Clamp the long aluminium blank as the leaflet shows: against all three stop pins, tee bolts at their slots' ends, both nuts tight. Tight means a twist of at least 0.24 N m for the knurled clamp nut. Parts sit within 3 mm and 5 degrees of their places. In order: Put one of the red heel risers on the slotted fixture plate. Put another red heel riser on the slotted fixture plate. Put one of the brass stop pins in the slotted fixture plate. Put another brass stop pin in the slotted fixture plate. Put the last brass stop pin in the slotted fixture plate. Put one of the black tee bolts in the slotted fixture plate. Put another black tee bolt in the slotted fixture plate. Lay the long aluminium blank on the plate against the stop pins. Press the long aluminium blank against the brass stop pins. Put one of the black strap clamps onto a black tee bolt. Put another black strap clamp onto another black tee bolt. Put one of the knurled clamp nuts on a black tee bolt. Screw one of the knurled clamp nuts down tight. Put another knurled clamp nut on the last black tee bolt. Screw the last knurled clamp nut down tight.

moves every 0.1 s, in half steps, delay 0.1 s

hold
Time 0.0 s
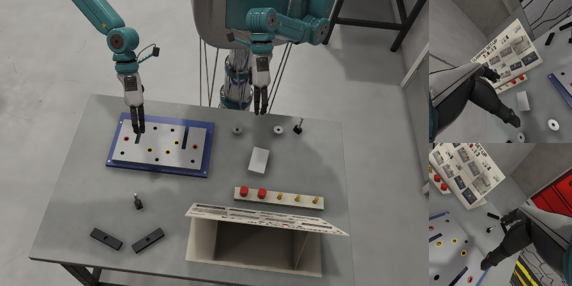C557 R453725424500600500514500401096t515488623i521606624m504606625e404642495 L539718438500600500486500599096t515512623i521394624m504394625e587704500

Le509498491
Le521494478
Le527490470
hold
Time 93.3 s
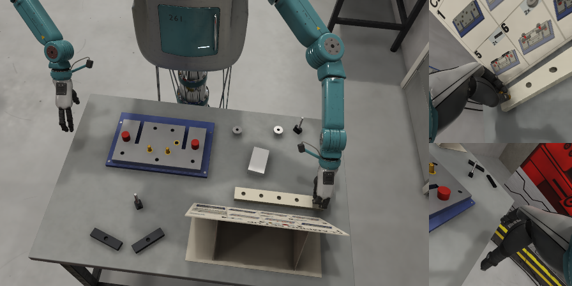C557 R388763450500600500497500400096t515488623i521606624m504606625e352674523 L594780383500600500499500600003t515462625i521446625m504442626e594705473

hold
L500498500
L500494500
L500492500
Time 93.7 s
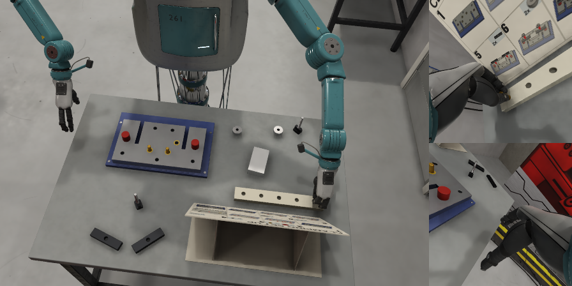C557 R388763450500600500497500400096t515488623i521606624m504606625e352675523 L594780383500600500499500600003t515462625i521447625m504442626e595704473

L500490500
L500488500
L500486500
L500486500
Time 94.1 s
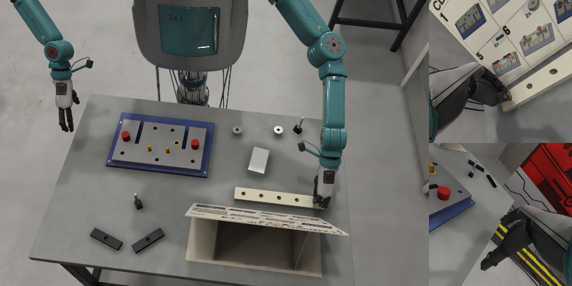C557 R388763450500600500497500400096t515488623i521606624m504606625e352674523 L594778383500600500499500600003t515462625i521447625m504442626e596703474

L500488500
L500490500
L500494500
L500496500
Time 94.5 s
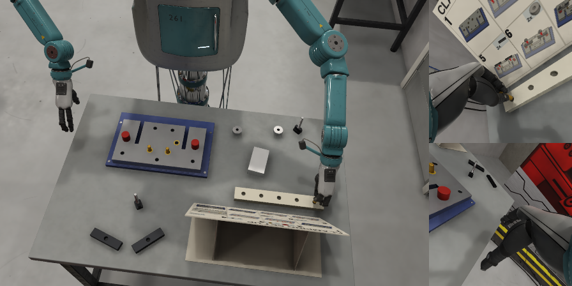C557 R388763450500600500497500400096t515488623i521606624m504606625e352674523 L594776383500600500499500600003t515462625i521447625m504442626e597702474

hold
hold
hold
L498488499t501493498i500502500m500505498
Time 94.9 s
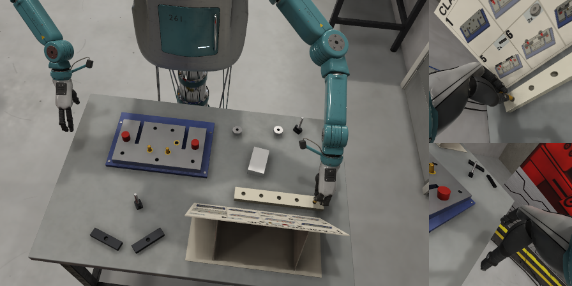C557 R388763450500600500497500400096t515488623i521606624m504606625e352674523 L594775383500600500499500600003t515462625i521447625m504442626e597702474

L498474499
L497458500
L491450506
L467448516
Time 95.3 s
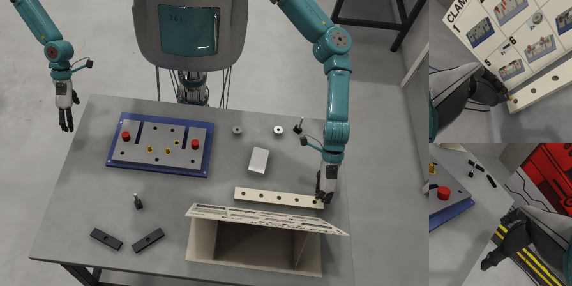C557 R388763450500600500497500400096t515488623i521606624m504606625e352674523 L593768383500600500499500600003t516462625i521446626m504443626e601699476

L444452526500502500500e529474521
L428464535500510500500i500503499
L423478539500516500500t500492498
L423490539500518500500
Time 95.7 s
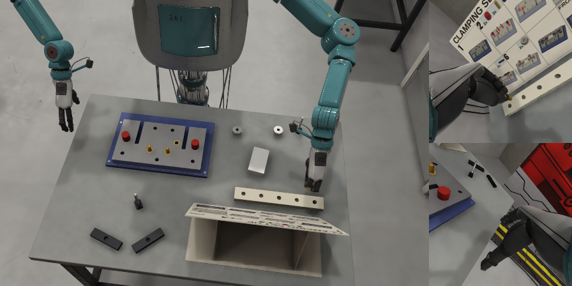C557 R388763450500600500497500400096t515488623i521606624m504606625e352675523 L577759390501600499507501600002t516462625i521446626m504442626e606695480

L422498537500518500500m500505498
L420502536498516499500
L418504535498514499500
L418502535500512500500
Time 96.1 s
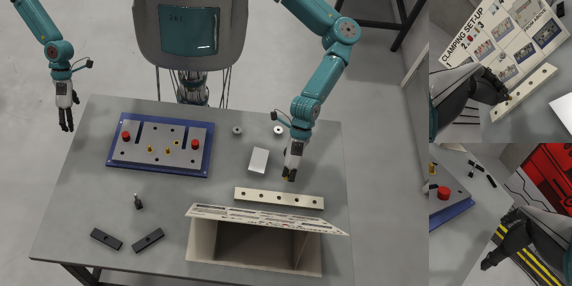C557 R388763450500600500497500400096t515488623i521606624m504606625e352675523 L563760397502600498517502599002t516461625i521446626m504442626e606697482

L420500536500512500500e491508491
L419500538500512500500
L417500537500514500500
L417500537500514500500
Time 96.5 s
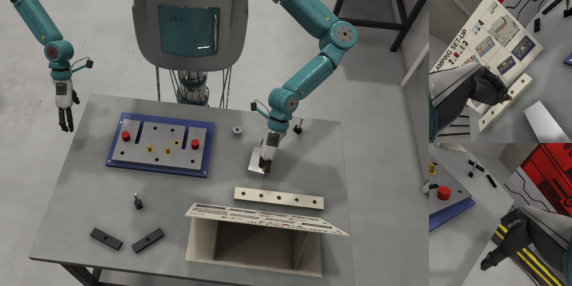C557 R388763450500600500497500400096t515488623i521606624m504606625e352674523 L545760405502600497526502597002t516461625i521446626m504442626e603700480

L419500538500514500500
L422502540500512500500
L421502542498512499500
L419500541498512499500e468516480
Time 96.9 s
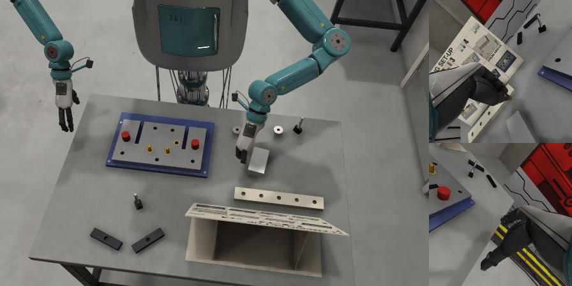C557 R388763450500600500497500400096t515488623i521606624m504606625e352674523 L528760413502600496535503594002t516461625i521446626m504442626e598704477

L418500540498514499500
L418498540498514499500
L420500543500512500500
L422498540500512500500
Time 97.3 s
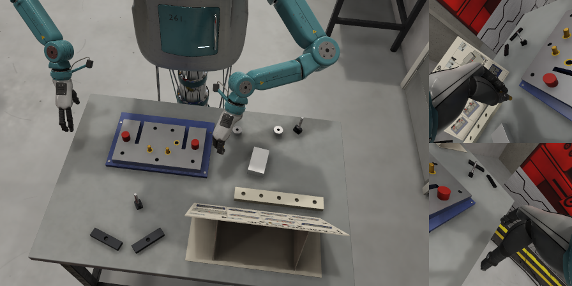C557 R388763450500600500497500400096t515488623i521606624m504606625e352675523 L511760422502600495543504590002t516461625i521446626m504442626e590709472

L422498537498514499500
L421498535498514499500e447516474
L421498535500514500500
L421500535498514499500
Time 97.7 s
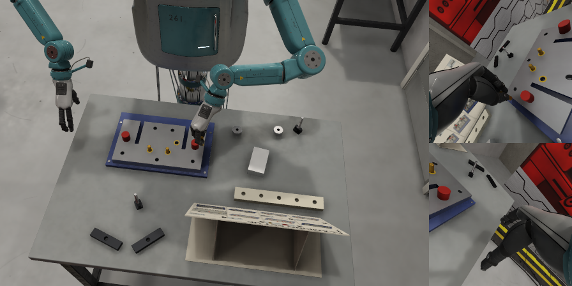C557 R388763450500600500497500400096t515488623i521606624m504606625e352674523 L495759429503600494552504585002t516461625i521446626m504442626e579713467

L421506535498516499500
L427516534498514499500
L436524531500508500500e446518496
L458534521
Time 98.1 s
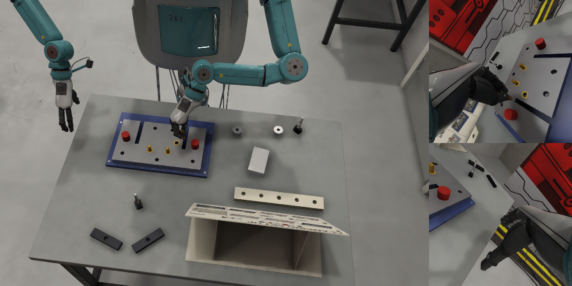C557 R388763450500600500497500400096t515488623i521606624m504606625e352674523 L478763437503600493560504580002t516461625i521446626m504442626e566717465

L480540510
L493538503
L500528500
L500514500
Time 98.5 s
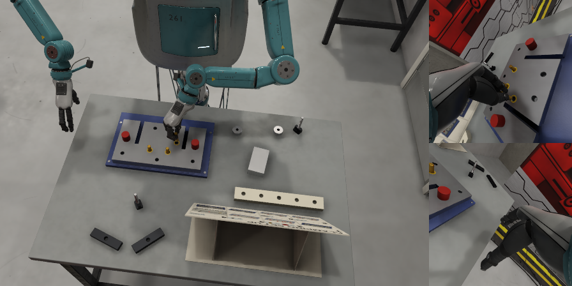C557 R388763450500600500497500400096t515488623i521606624m504606625e352675523 L476770437503600493560504580002t516461625i521446626m504442626e563720467

Lt499493498m501506498
hold
hold
hold
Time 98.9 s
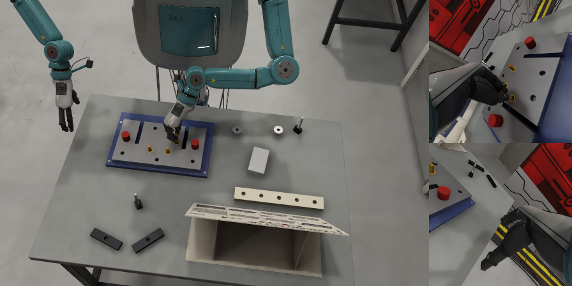C557 R388763450500600500497500400096t515488623i521606624m504606625e352675523 L476771438503600493560504580002t516461625i521447626m504443626e563721467

hold
L500502497500500503500
L500504497502500504500
L501506498503500507500
L503506500
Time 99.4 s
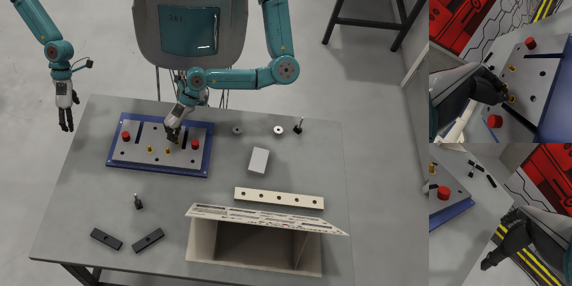C557 R388763450500600500497500400096t515488623i521606624m504606625e352675523 L476771437500600494560505580002t516461625i521447626m504443626e564721468

L501508498502500504500
L501510498
L500510500
L500510500
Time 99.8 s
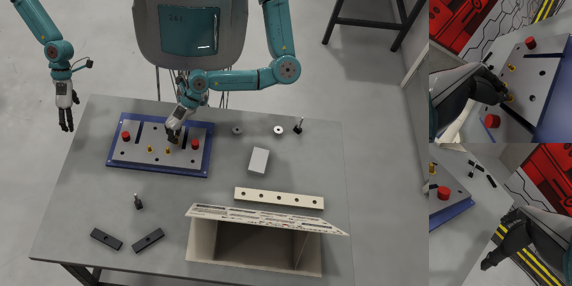C557 R388763450500600500497500400096t515488623i521606624m504606625e352675523 L477773437498600495560505580002t516461625i521447626m504443626e565722469

L500510500
L500510500
L500510500
L500510500
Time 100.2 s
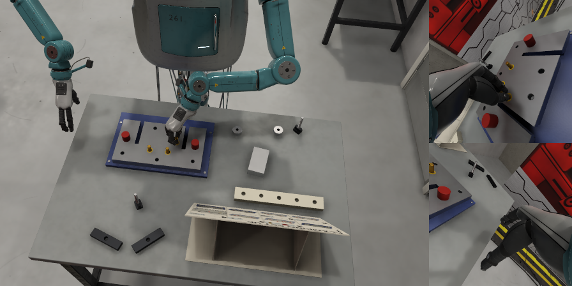C557 R388763450500600500497500400096t515488623i521606624m504606625e352675523 L477775437498600495560505580002t516461625i521447626m504443626e565722470

L500508500
L500508500
L500506500
hold
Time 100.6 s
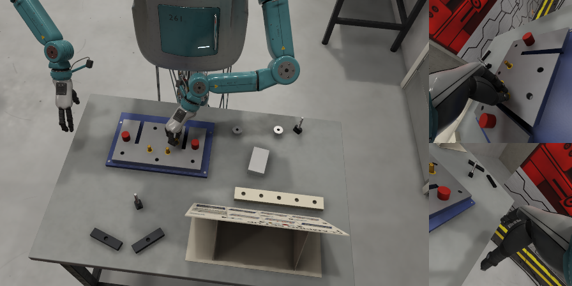C557 R388763450500600500497500400096t515488623i521606624m504606625e352675523 L476777437498600495560505580002t516461625i521447626m504443626e565723470

L500500500
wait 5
Lt499496498i500501499m500503498
Lt500499500i500501500m500501500
Lt500501500i500499500m500499500
L502500501t500501500i500498500m500498500
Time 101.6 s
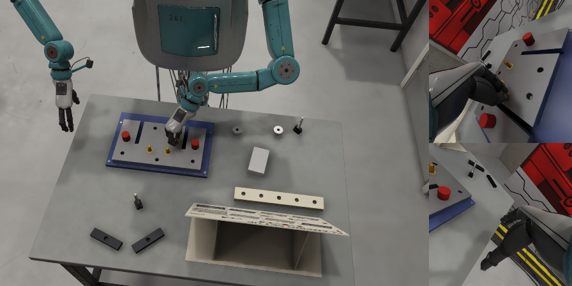C557 R388763450500600500497500400096t515488623i521606624m504606625e352675523 L476777437498600495560505580003t516462625i522446626m504442626e565723470

Lt500502500i500497500m500498500
Lt500503500i500497500m500498500
Lt500507500i500492500m500494500
Lt500507499i500491500m500494499
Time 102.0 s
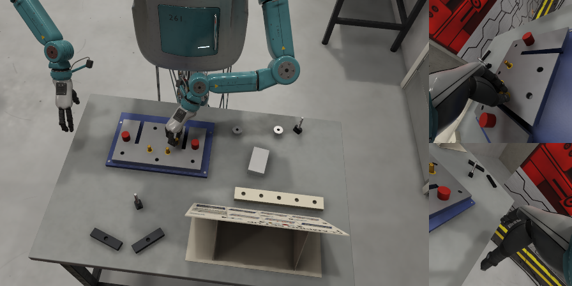C557 R388763450500600500497500400096t515488623i521606624m504606625e352675523 L477777437498600495560505580009t516465625i522443625m504439626e565723470

Lt499505499m500497499
hold
hold
hold
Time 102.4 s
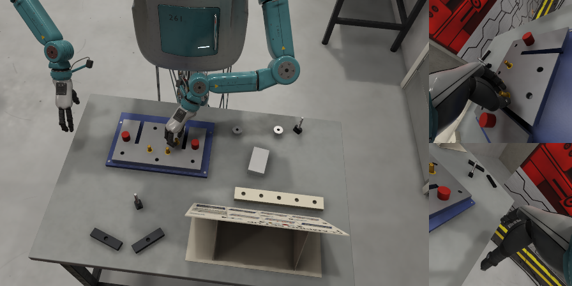C557 R388763450500600500497500400096t515488623i521606624m504606625e352675523 L477777437498600495560505580021t515471624i522435626m504435625e565723470

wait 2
L500488500
L500472500t500502500i499499500m500499500
L503456500
L510446503t500503500i500498500m500497500
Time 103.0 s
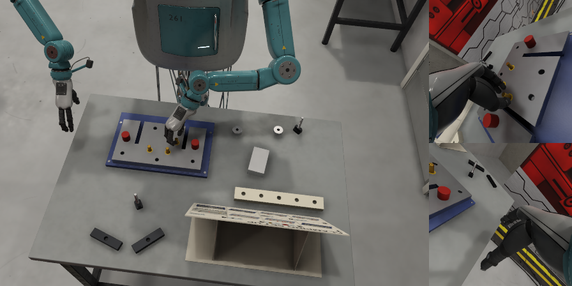C557 R388763450500600500497500400096t515488623i521606624m504606625e352675523 L477771437498600495559505580023t515472624i521434626m504434625e566721469

L534446507500498500500i500498500m500498500
L559456510500496500500t500503500i500497500m500497500
L565474512500486500500t500504500i500495500m500496500e553486511
L563488511503474500500t500503500i500497500m500497500
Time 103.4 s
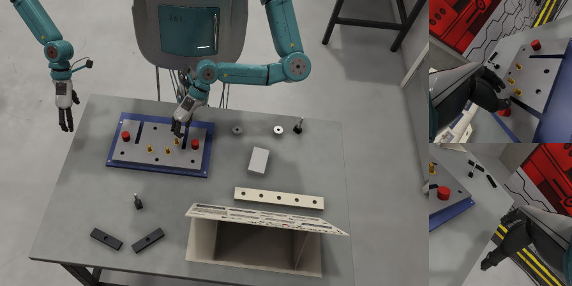C557 R388763450500600500497500400096t515488623i521606624m504606625e352674523 L487762439498600494556506583030t515476624i521431626m504431625e575718470

L567496513503470500500t500506500i500495500m500494500
L578498514501472498500t500503501i500498500m500498500
L586500517501474498500t500506501i500494500m500494500
L590500518503474500500t500502500i500498500m500498500
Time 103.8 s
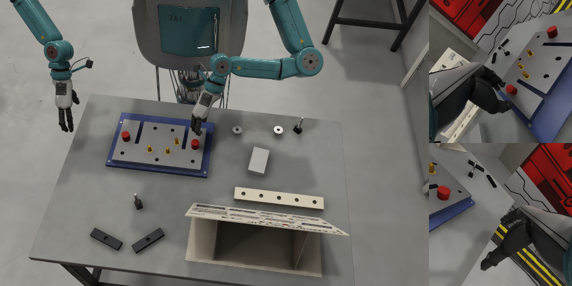C557 R388763450500600500497500400096t515488623i521606624m504606625e352674523 L503761442499600496537505593040t515481625i521426626m504426625e586718477

L590500518503474500500t500506500i500493500m500493500e567478543
L592500516500476500500t500501500i500499500m500499500
L590502518501476498500t501506500i500494500m500495500
L589502520503474500500t501502500i500499500m500499500
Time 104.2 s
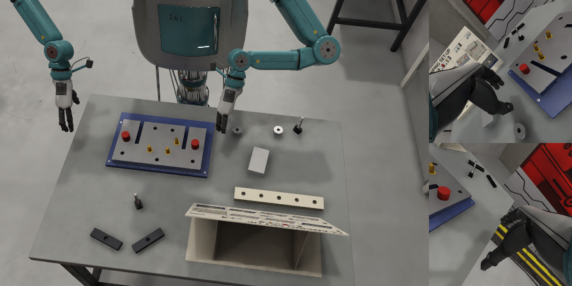C557 R388763450500600500497500400096t515488623i521606624m504606625e352675523 L522761446500600496520504598049t515485625i521421626m504421625e600713487

L586500520503474500500t500507500i500494500m500494500
L589502520501476498500t500502500i500498500m500498500e555454547
L590502518501476498500t500506500i500494500m500494500
L590500518502474501500t500502500i500498500m500498500
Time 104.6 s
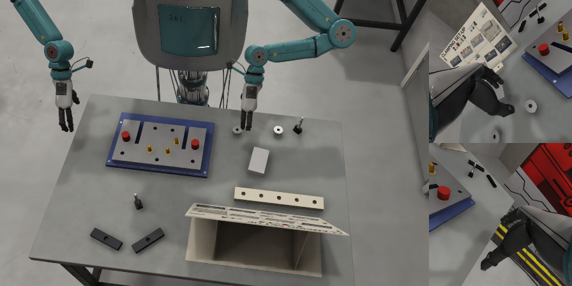C557 R388763450500600500497500400096t515488623i521606624m504606625e352674523 L541762450500600497501502600059t515490625i521416626m504416625e612703498

L590498518502474501500t500507500i500493500m500493500
L590498518501476498500t500503500i500497500m500497500
L590500518501476498500t500508500i500493500m500492500
L590500518502474501500t500504500i500497500m500496500
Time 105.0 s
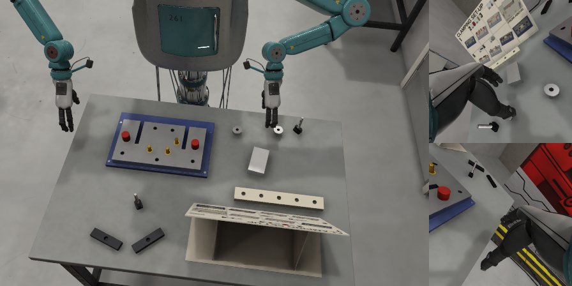C557 R388763450500600500497500400096t515488623i521606624m504606625e352674523 L561761454500600498483502599071t515496625i521410626m504410626e620690509

L590502518502474501500t500508500i500492500m500492500
L586502517503476500500t500504500i500496500m500496500
L574504513501478498500t500508499i500492499m500492499
L561506507501482498500t500504500i500496500m500496500
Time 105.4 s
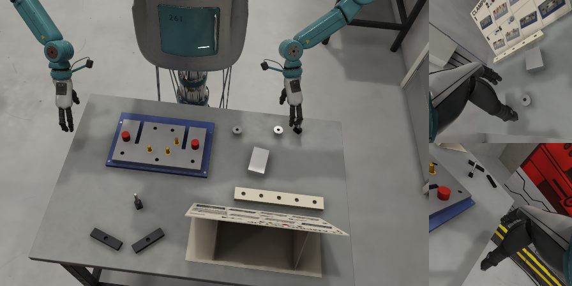C557 R388763450500600500497500400096t515488623i521606624m504606625e352674523 L580762458500600500464500593090t515506624i521400626m504400625e623677516

L552510503t500507499i500494499m500493500
L549514500t500502500i500499500m501498500
L538514498500500500500t500504499i500497499m501495500
L527512497m500497500
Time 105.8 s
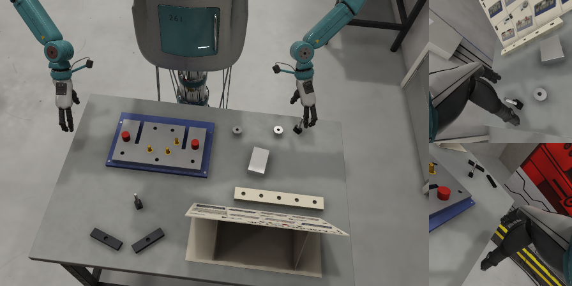C557 R388763450500600500497500400096t515488623i521606624m504606625e352674523 L589765458500600500462500592096t515511624i521396625m504395625e624672519

L514506500
L504502501
hold
hold
hold
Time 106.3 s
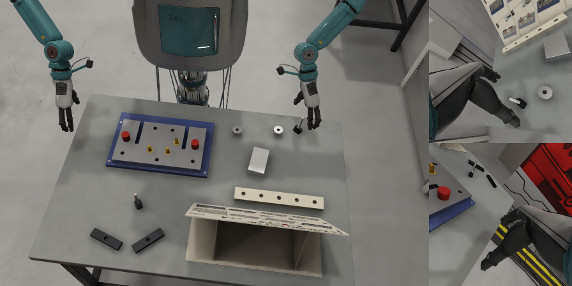C557 R388763450500600500497500400096t515488623i521606624m504606625e352674523 L590765458500600500462500592096t515512623i521395624m504394625e624671519

Li499500500m500506500
Li497500500m500527495
Li495500500m501551476
Li495500499m502551455
Lm502530461
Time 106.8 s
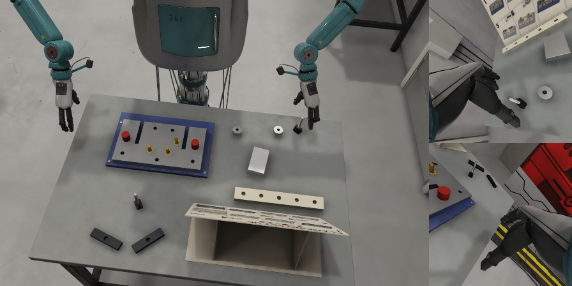C557 R388763450500600500497500400096t515488623i521606624m504606625e352674523 L590765458500600500462500592076t515512623i517395624m505446600e624671519

hold
Lm500502493
Lm500501494
hold
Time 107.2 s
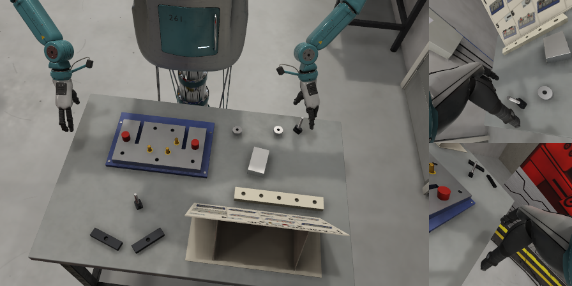C557 R388763450500600500497500400096t515488623i521606624m504606625e352674523 L590765458500600500462500592072t515512623i515395623m506456577e624671519

hold
hold
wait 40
L502502501498500503500t500498501i500502501
L504504501497500508500i500506502
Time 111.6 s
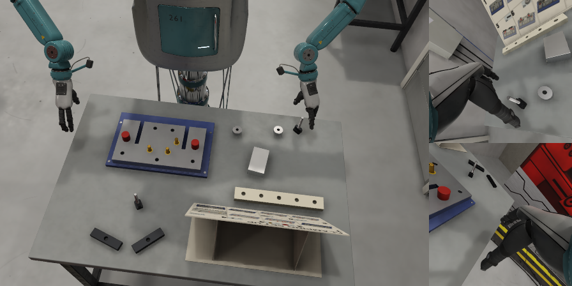C557 R388763450500600500497500400096t515488623i521606624m504606625e352674523 L590765458499600499462500593071t515512623i515395624m506456574e624671519

L504508501496500509500t500495501
L504512501495500514500t501497501i500507502
L506514502493500517500t501493502i500510502m500500497
L508516503492500521500t500496500i500505500m501500500
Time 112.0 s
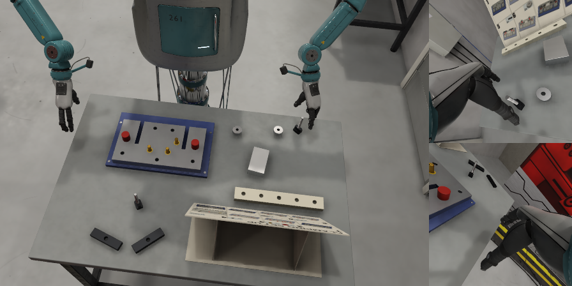C557 R388763450500600500497500400096t515488623i521606624m504606625e352674523 L591768458490599495462500593061t515506625i515404626m506456573e624669520

L509518504491500523500t500492500i500507499m500500501
L507522505492498521500t500492499i500507499
L504526505495500514500t500491499i500510499
L500530503t500490500i500511500
